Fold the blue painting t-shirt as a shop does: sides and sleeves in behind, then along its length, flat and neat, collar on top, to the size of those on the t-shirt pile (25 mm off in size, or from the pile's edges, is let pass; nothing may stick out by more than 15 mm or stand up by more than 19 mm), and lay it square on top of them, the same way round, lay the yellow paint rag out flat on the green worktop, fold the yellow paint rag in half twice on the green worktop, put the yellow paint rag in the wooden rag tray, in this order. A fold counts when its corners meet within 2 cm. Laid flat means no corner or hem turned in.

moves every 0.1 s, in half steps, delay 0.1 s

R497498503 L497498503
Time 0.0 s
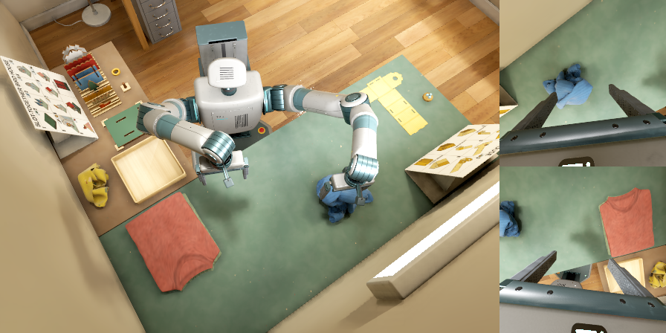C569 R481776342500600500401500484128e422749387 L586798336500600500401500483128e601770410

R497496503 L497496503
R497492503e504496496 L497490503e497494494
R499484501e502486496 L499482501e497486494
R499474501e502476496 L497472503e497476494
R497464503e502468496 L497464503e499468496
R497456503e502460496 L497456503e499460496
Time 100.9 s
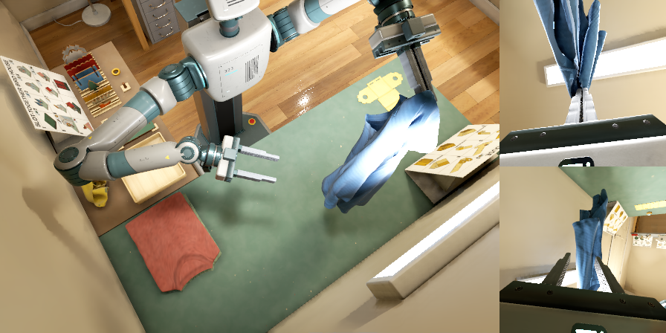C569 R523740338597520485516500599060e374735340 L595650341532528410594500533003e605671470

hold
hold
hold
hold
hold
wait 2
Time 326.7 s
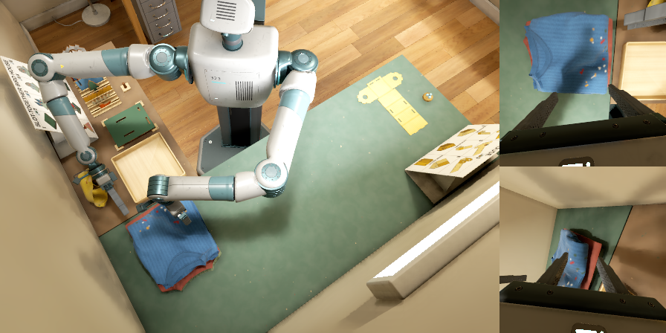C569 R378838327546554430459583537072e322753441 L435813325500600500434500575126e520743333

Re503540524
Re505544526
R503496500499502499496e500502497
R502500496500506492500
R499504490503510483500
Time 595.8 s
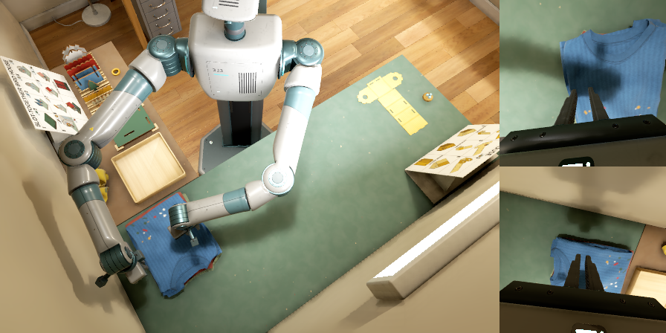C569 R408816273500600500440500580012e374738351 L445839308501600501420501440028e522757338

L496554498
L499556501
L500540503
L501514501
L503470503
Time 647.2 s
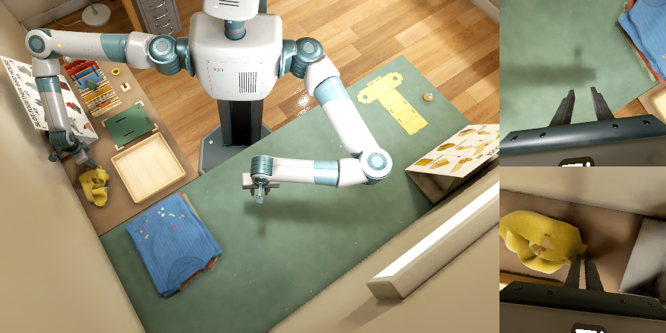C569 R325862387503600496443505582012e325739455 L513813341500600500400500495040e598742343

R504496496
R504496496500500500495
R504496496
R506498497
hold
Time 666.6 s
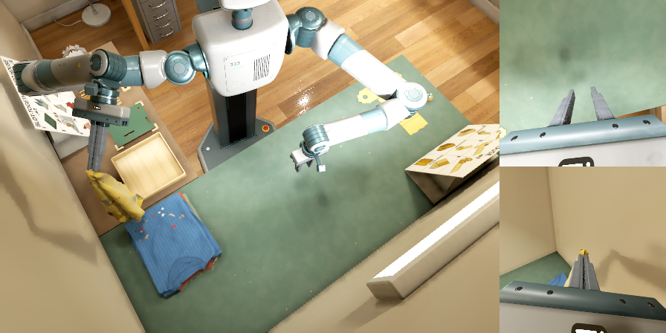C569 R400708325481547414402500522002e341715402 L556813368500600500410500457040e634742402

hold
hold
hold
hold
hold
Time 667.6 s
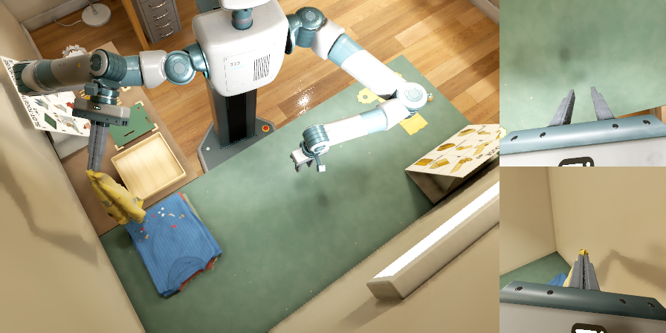C569 R400708325481547414402500522002e341715402 L556813368500600500410500457040e634742402

hold
hold
hold
hold
hold
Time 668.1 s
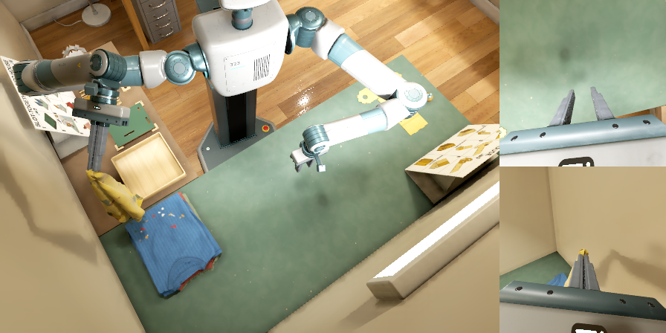C569 R400708325481547414402500522002e341715402 L556813368500600500410500457040e634742402

hold
hold
hold
hold
hold
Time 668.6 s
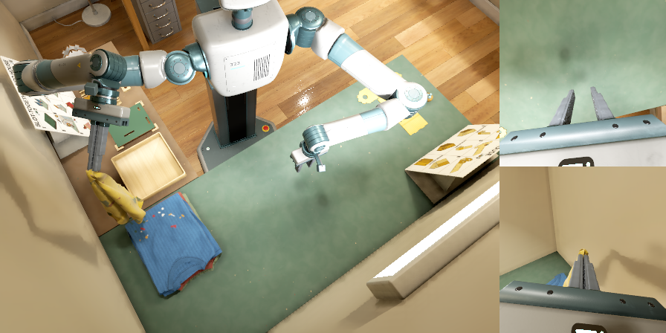C569 R400708325481547414402500522002e341715402 L556813368500600500410500457040e634742402

hold
hold
hold
hold
hold
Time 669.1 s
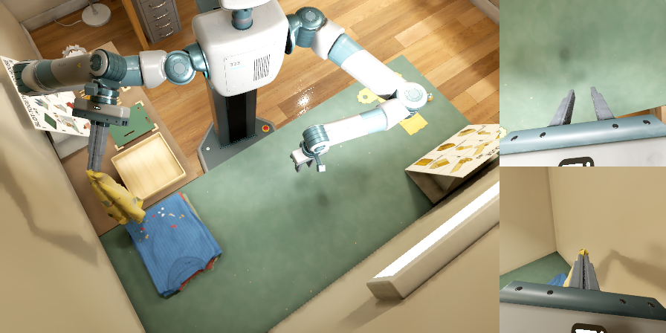C569 R400708325481547414402500522002e341715402 L556813368500600500410500457040e634742402

hold
hold
hold
hold
hold
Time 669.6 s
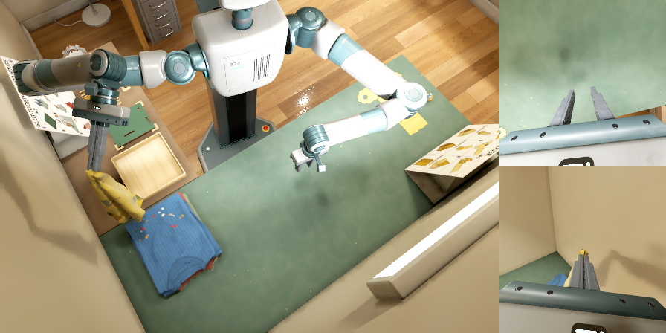C569 R400708325481547414402500522002e341715402 L556813368500600500410500457040e634742402

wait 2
Re504512480
Re506524462
Re509532451
Re510528455
Re510522464
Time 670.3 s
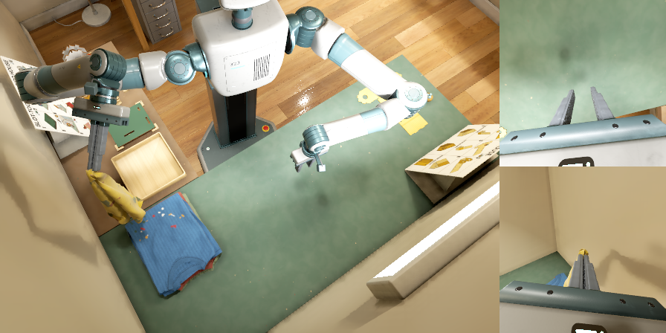C569 R400708325481547414402500521002e342720395 L556813368500600500410500457040e634742402

Re508516471
hold
Re505512479
hold
Re506510483
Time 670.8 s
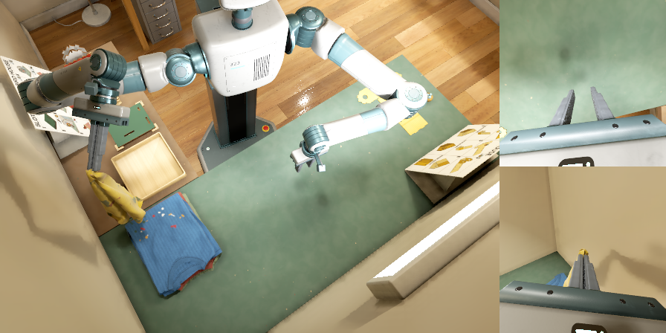C569 R400708325481547414402500521002e343723390 L556813368500600500410500457040e634742402

hold
Re505508487
hold
hold
hold
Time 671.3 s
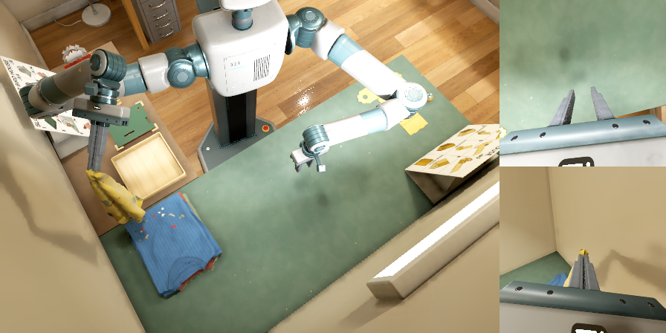C569 R400708325481547414402500522002e344724389 L556813368500600500410500457040e634742402

hold
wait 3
R509500497500498500500
R519504488499496501500
R535510470497494500500
R550518456497490500500
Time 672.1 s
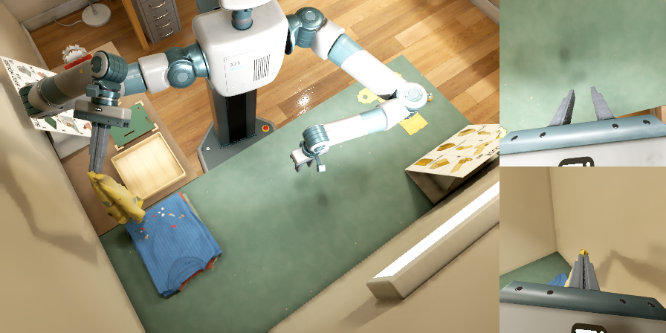C569 R403709323482547413402499520002e344723389 L556813368500600500410500457040e634742402

R561524443494488500500
R569526439494484500500
R572526436494484500500
R573524437494484500500
R574524436494484500500
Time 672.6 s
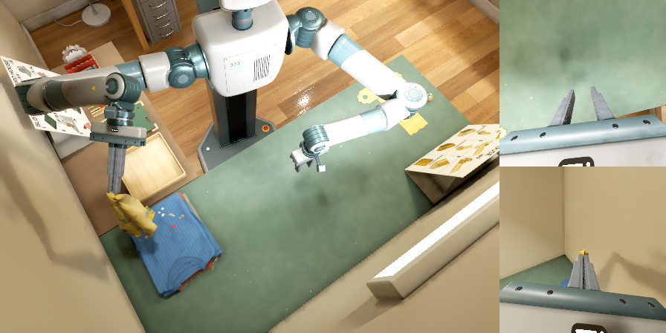C569 R416715309490544411401500511002e346714388 L556813368500600500410500457040e634742402

R576522438494484500500e523450478
R570522443494484500500
R563520450494486500500
R545514463496488498500
R532508476
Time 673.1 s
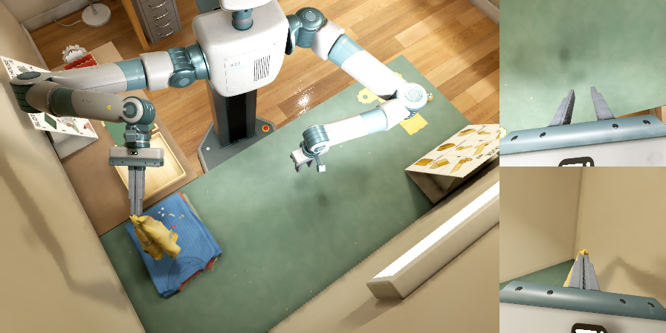C569 R430720296498541409400500502002e351704383 L556813368500600500410500457040e634742402

hold
R510498499
hold
hold
hold
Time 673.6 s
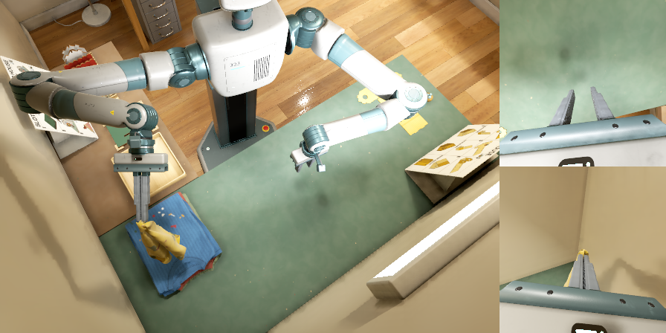C569 R432720295500541409400500500002e352703383 L556813368500600500410500457040e634742402

hold
hold
R500498503
R501496501
hold
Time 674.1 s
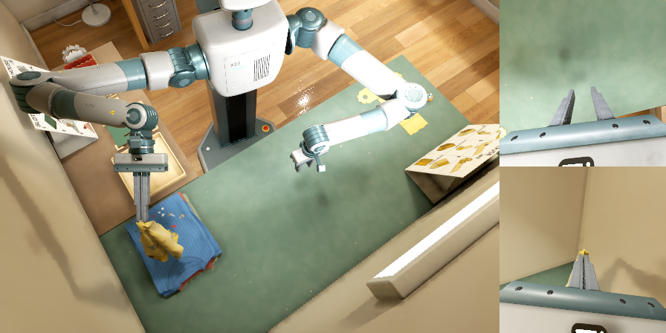C569 R432720294500541409400500500002e352703383 L556813368500600500410500457040e634742402

hold
hold
hold
hold
hold
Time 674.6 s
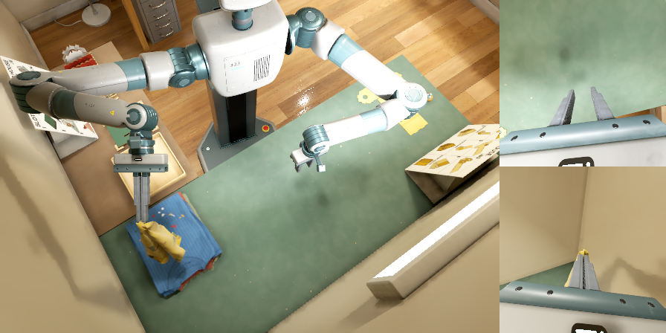C569 R432720294500541409400500500002e352703383 L556813368500600500410500457040e634742402

hold
hold
hold
hold
hold
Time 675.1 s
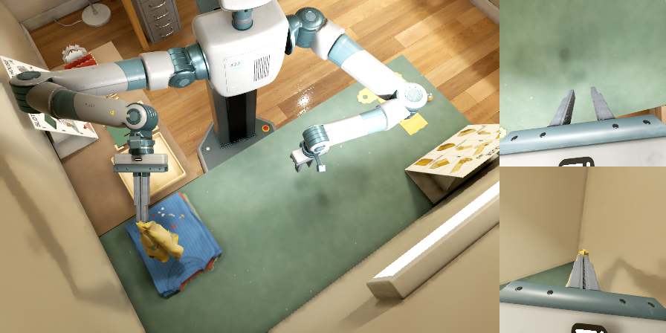C569 R432720294500541409400500500002e352703383 L556813368500600500410500457040e634742402

hold
hold
hold
hold
hold
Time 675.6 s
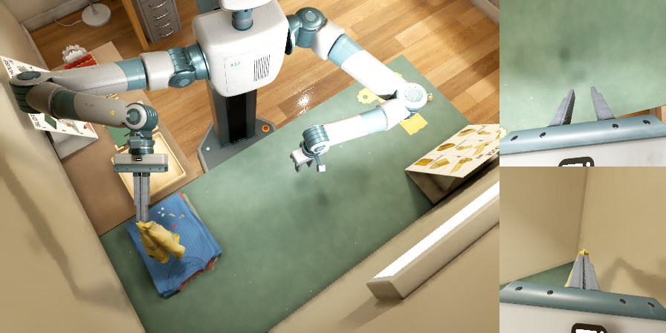C569 R432720294500541409400500500002e352703383 L556813368500600500410500457040e634742402

hold
hold
hold
hold
hold
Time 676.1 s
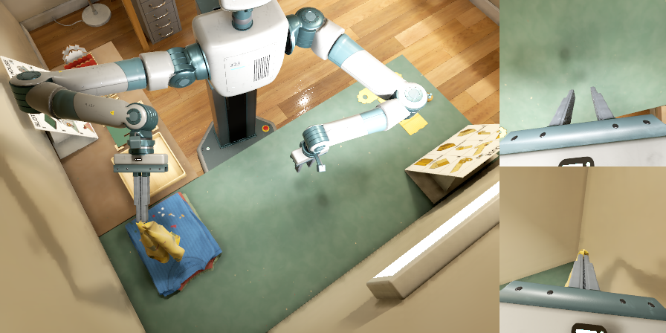C569 R432720294500541409400500500002e352703383 L556813368500600500410500457040e634742402

hold
hold
hold
hold
hold
hold
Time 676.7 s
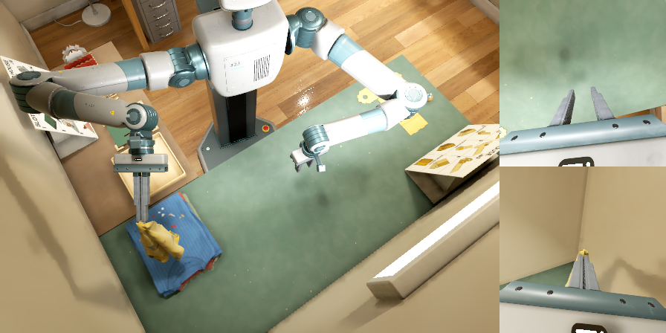C569 R432720294500541409400500500002e352703383 L556813368500600500410500457040e634742402

hold
hold
Re500506492
Re500518486
Re499528479
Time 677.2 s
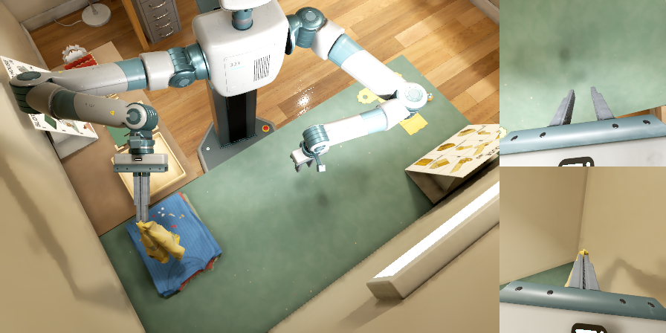C569 R432720294500541409400500500002e352704382 L556813368500600500410500457040e634742402

Re501532477
Re502532479
Re502530479
Re504528480
Re502524482
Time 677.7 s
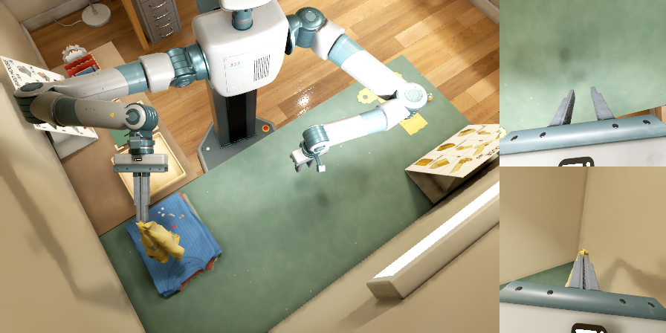C569 R432720294500541409400500500002e352711377 L556813368500600500410500457040e634742402

Re503524483
Re505522485
Re505520485
hold
Re503518486
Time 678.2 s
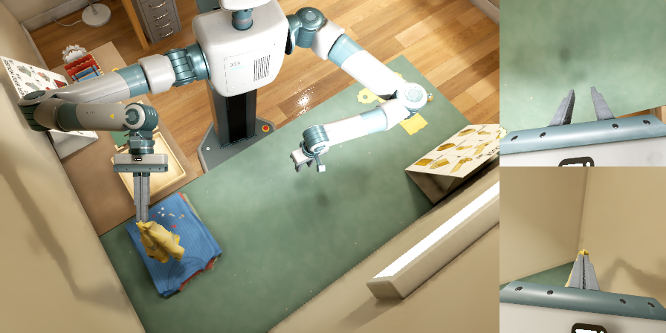C569 R432720294500541409400500500002e353715374 L556813368500600500410500457040e634742402

R501498504e505520485
hold
Re505520487
hold
Re508520485
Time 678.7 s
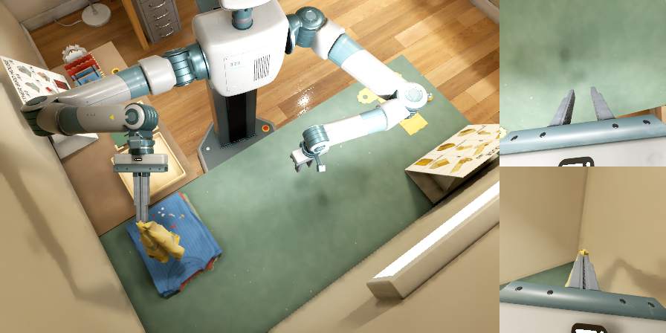C569 R432720294500541409400500500002e353719372 L556813368500600500410500457040e634742402

hold
Re506520483
hold
Re506520486
R501496504499500501500
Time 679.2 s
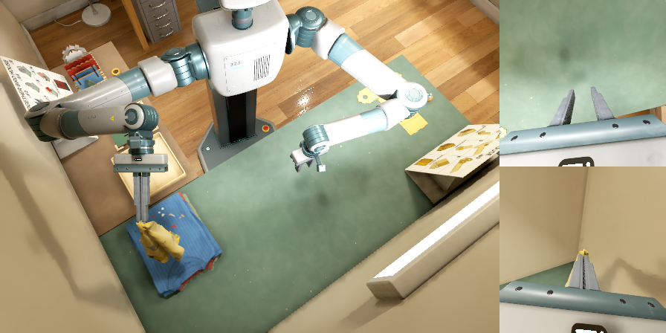C569 R432720294500541409400500500002e354723370 L556813368500600500410500457040e634742402

hold
hold
hold
hold
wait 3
R487504504496494498500
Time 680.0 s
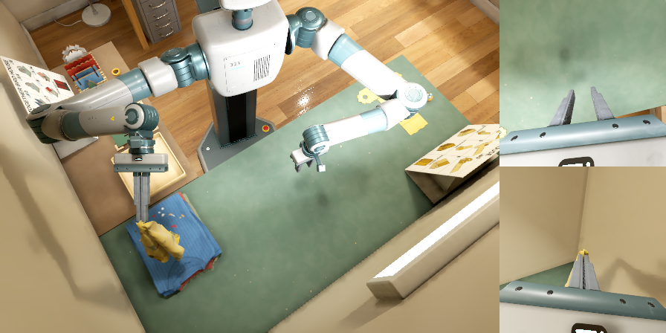C569 R432720294500540409400500500002e355724369 L556813368500600500410500457040e634742402

R474510505493486498500
R463516507490482498500
R457516507487480498500
R457514507487480498500
R460512504487480498500
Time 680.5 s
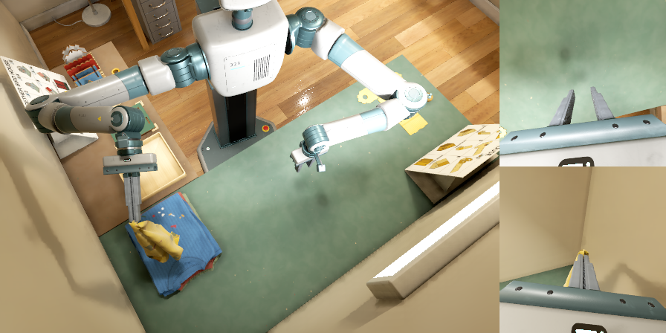C569 R424724295512533407401501487002e344733386 L556813368500600500410500457040e634742402

R462514506487480498500
R462514506489480497500
R460514507489480497500e483592570
R459514508489480497500e494604558
R461514509487478498500e501612551
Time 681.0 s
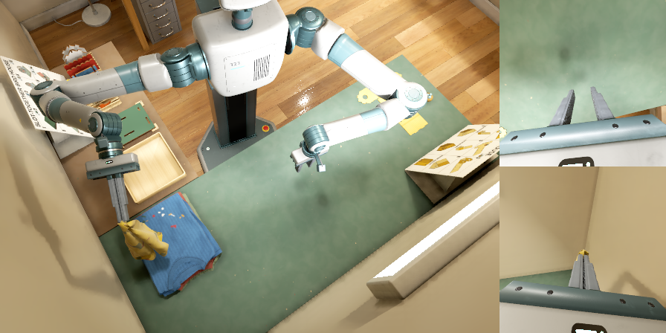C569 R416727295524527407403501475002e339746403 L556813368500600500410500457040e634742402

R464514506486478497500e505604550
R494510500490484498500
R526502492
R554498485500498500500
R564496484
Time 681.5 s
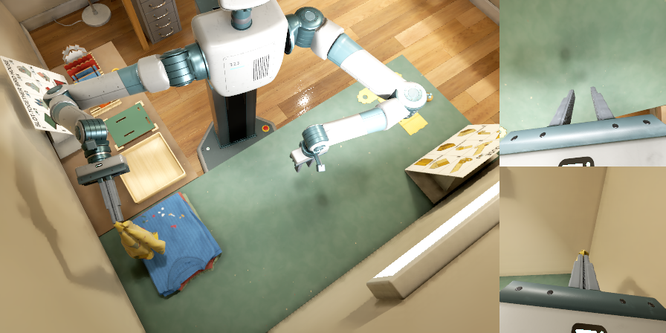C569 R417729293534521408406500466002e339756406 L556813368500600500410500457040e634742402

R566498482503500500500
R561498484
R560496482501500501500
R562496481
R563496480501500501500
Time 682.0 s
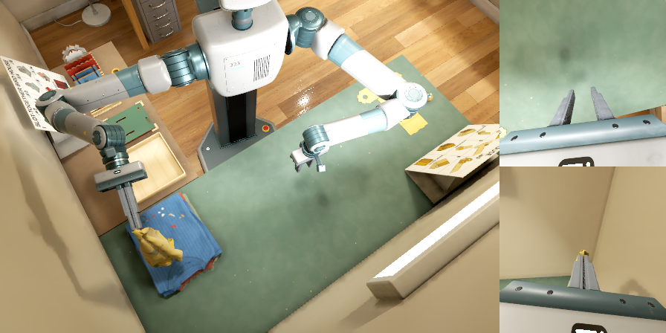C569 R429729289533523408406500466002e341746394 L556813368500600500410500457040e634742402

R563498480
R563500480
R559498481501498501500
R541496489
hold
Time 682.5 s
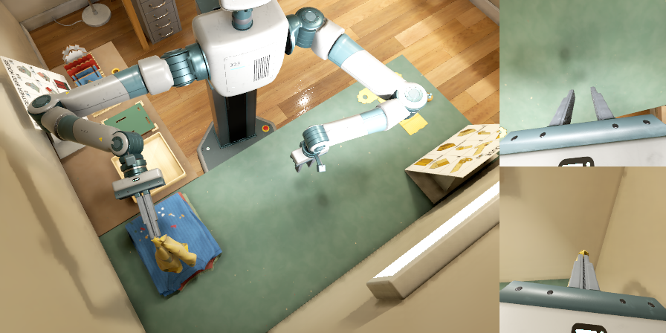C569 R442729284534524409406500465002e346734383 L556813368500600500410500457040e634742402

hold
hold
hold
hold
hold
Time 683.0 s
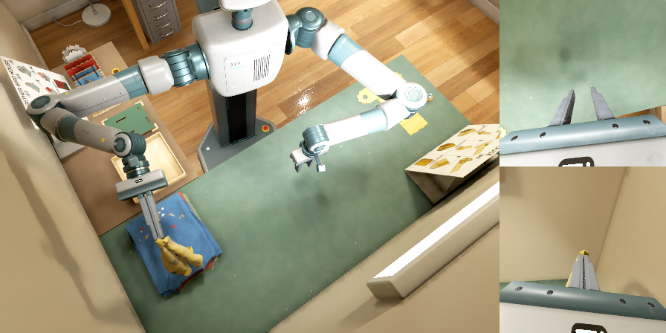C569 R442729284534524409406500465002e346734383 L556813368500600500410500457040e634742402

hold
hold
hold
hold
hold
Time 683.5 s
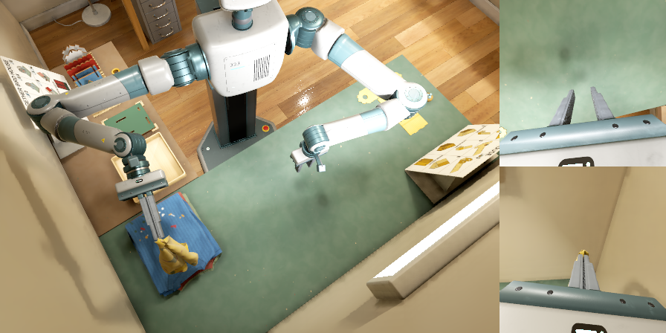C569 R442729284534524409406500465002e346734382 L556813368500600500410500457040e634742402

hold
hold
hold
hold
hold
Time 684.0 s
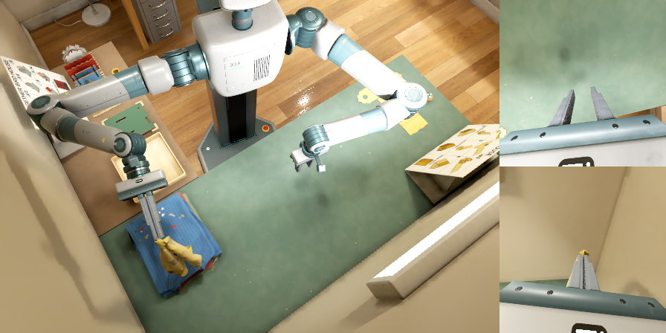C569 R442729284534524409406500465002e346734382 L556813368500600500410500457040e634742402

hold
hold
hold
hold
hold
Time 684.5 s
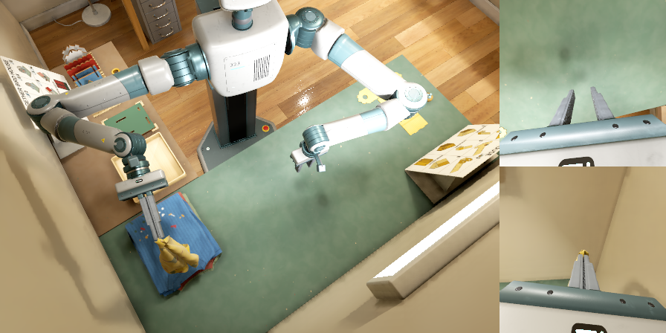C569 R442729284534524409406500465002e346734382 L556813368500600500410500457040e634742402

hold
hold
hold
hold
hold
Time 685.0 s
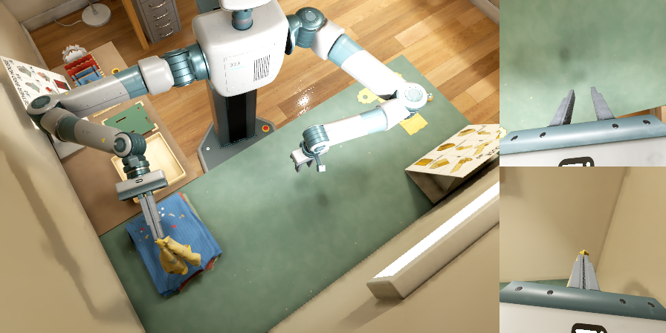C569 R442729284534524409406500465002e346734382 L556813368500600500410500457040e634742402

hold
hold
hold
hold
hold
